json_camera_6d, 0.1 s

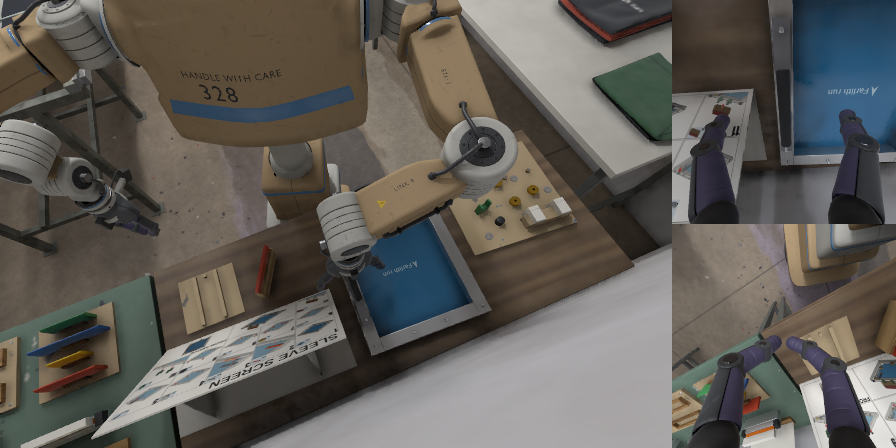R -439 17 767, 7 41 91, 98 13 -13, 4, tips 0 -11 146, 0 10 146. L 34 118 748, 7 41 91, 94 -33 7, 126, tips 0 74 146, 0 -74 147. Base. Camera 836, -7 -41 -91
{"right": {"position": [-0.439, 0.017, 0.767], "rotation": [0.173, -0.903, 0.393, 0.982, 0.131, -0.132], "gripper": 0.004, "thumb": [0.000, -0.011, 0.146], "index": [0.000, 0.010, 0.146]}, "left": {"position": [0.034, 0.118, 0.748], "rotation": [-0.326, -0.851, 0.411, 0.943, -0.326, 0.072], "gripper": 0.126, "thumb": [0.000, 0.074, 0.146], "index": [0.000, -0.074, 0.147]}, "base": [0.000, 0.000, 0.000]}

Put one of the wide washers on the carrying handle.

{"right": {"position": [-0.439, 0.017, 0.767], "rotation": [0.173, -0.903, 0.393, 0.983, 0.131, -0.132], "gripper": 0.005, "thumb": [0.000, -0.011, 0.146], "index": [0.000, 0.010, 0.146]}, "left": {"position": [0.034, 0.117, 0.747], "rotation": [-0.326, -0.851, 0.411, 0.942, -0.326, 0.072], "gripper": 0.124, "thumb": [0.000, 0.067, 0.147], "index": [0.000, -0.066, 0.147]}, "base": [0.000, 0.000, 0.000]}
